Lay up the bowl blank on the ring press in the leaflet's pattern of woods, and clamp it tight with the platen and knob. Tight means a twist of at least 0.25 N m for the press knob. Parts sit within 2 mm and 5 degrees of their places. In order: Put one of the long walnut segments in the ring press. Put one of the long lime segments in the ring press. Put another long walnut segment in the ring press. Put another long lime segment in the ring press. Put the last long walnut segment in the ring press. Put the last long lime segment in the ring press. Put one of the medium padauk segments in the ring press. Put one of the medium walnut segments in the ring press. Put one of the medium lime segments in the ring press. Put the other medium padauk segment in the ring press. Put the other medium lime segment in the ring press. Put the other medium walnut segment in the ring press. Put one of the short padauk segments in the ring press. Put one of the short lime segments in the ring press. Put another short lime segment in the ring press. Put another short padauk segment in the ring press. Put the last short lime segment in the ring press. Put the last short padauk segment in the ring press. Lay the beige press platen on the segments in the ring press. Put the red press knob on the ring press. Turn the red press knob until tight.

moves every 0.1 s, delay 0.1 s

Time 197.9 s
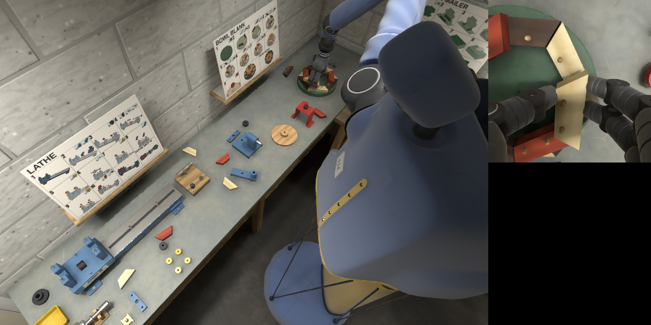C558 R603793570499600500441499419025t500476675i515525677m485524677e646617520

R500502499
R500502499t500525489
R499503498
R499503498
R500502499
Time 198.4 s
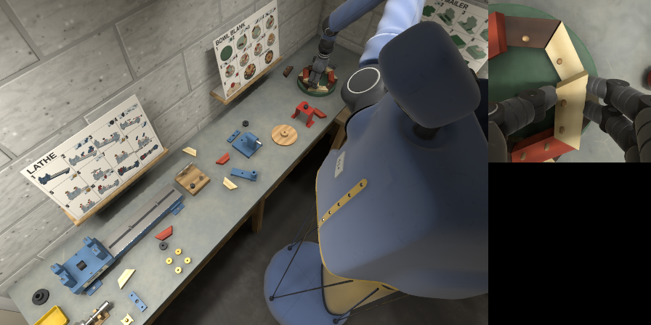C558 R603796570499600500441499419025t500476675i515525677m485524677e645618521

R500502499
R499502499
hold
hold
hold
R500500499t500520492i500483494m500483494
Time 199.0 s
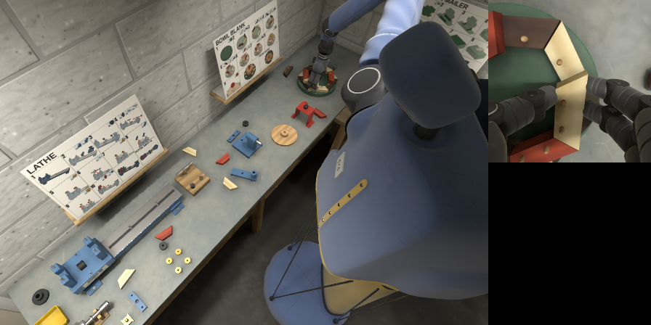C558 R603796570499600500441499419026t500476676i515524677m485524677e645619521

Rt500507498i500494499m500494499
Rt500499500i500501500m500501500
Rt500498500i500502500m500502500
Rt500497500i500503500m500503500
Rt500497500i500504500m500504500
Rt500495500i500506501m500506501
Ri500507501m500507501
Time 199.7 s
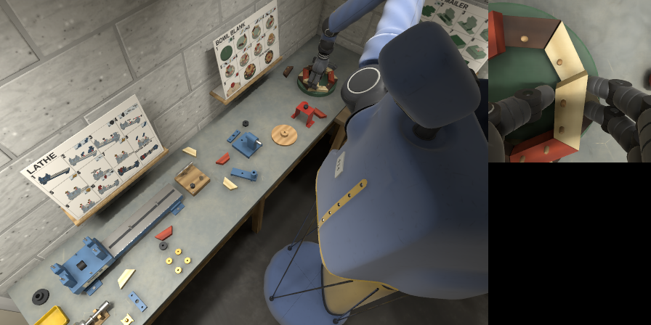C558 R603796570499600500441499419034t500470676i515527677m485527677e645619521

Ri500508502m500507502
Rt500498501i500507502m500507502
Ri500501501m500507502
Ri500498500m500507502
Rm500507502
Rm500507502
Rm500507502
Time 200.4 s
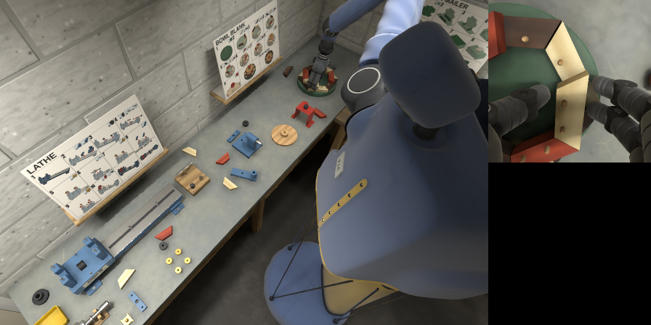C558 R603796570498600500441499419043t500467677i515533679m485531678e645619521

R499499499
R499495498
R500490498m500506501
R501482498m500499500
R501476497m500496499
R499473497m500495499e507491494
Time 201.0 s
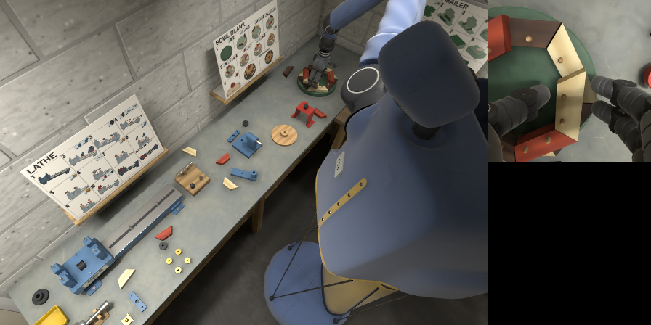C558 R603791570499600500441499419045t500467677i515533679m485536679e647616519

R496472498500498500500e505492495
R489474500500494500500e498493499
R484478502499489499500e490494503
R481485506499485499500
R481491509500483500500
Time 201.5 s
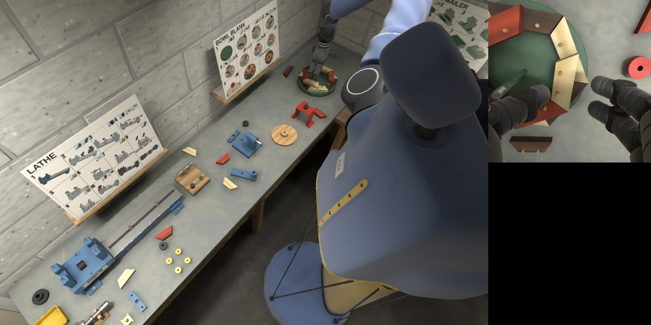C558 R597777571499600500454500411043t500467677i515533679m485533678e648608516

R483496511500482500500
R486499512500482500500t500499500
R487499512501482500500
R488500511501482500500m500501500
R487501511500482500500
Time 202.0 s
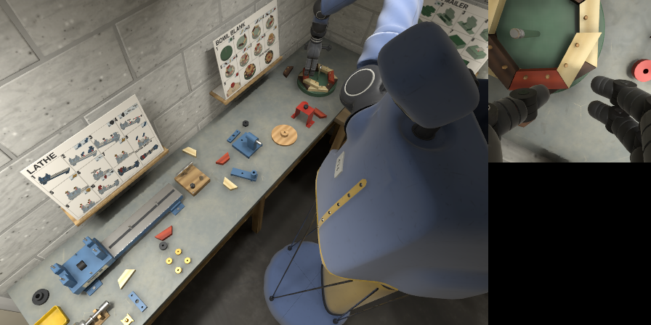C558 R589777578499600500487500401044t500466677i515533679m485533678e639608520

R488501511500482500500t500499500i500501500
R488501511501483500500e485511509
R488502511501483500500t500499500m500501500
R488501512501482500500
R488502511500482500500t500499500i500501500m500501500
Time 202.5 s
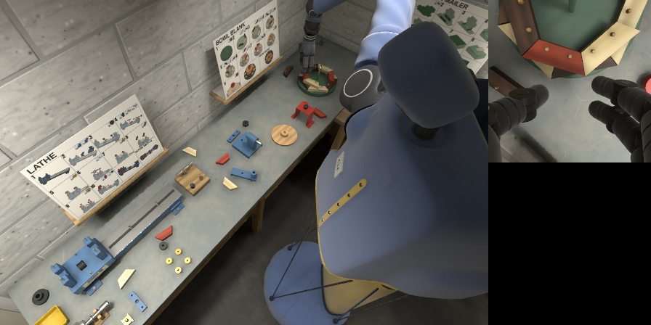C558 R583779584499600500518500402046t500465677i515533679m485534678e633610524

R488503512500482500500
R487503512501482500500t500498500i500502500m500501500
R488504513501483500500
R488504514501483500500m500501500
R488506514500482500500
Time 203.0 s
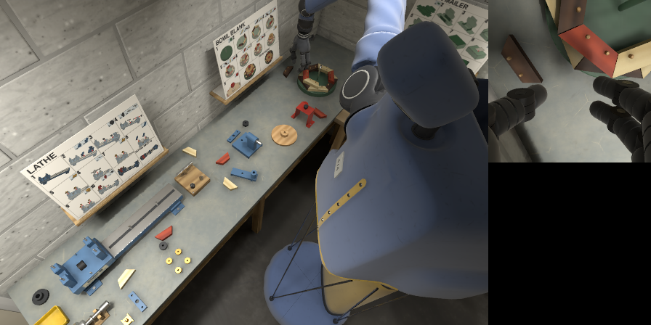C558 R576781592500600500550500413049t500463677i515535679m485535678e624614527

R487508515500482500500t500499500m500501500
R488510516501482500500
R488511517501483500500i500501500m500502500
R489511515501484500500
R489510514501485501500
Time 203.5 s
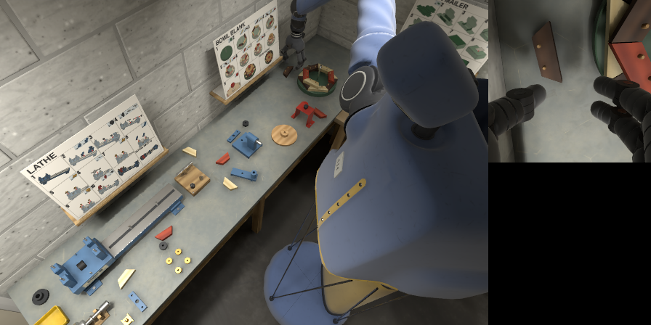C558 R568788602500600499578500437051t500462677i515536679m485537678e612624532

R492508512501488500500
R494505509501490500500
R496504505500493500500
R498501503500496500500
hold
